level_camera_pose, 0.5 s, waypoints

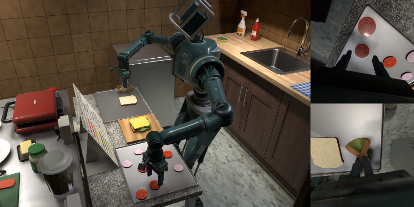R -215 854 1640, 0 100 0, -46 0 89, 11. L -2 865 796, 0 100 0, -64 0 77, 62. Base. Camera 915, 0 52 85, 100 0 0
R446714660500600500454500589011 L500716449500600500436500577062 B500500500

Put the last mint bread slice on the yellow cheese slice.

R446711660500600500454500589010
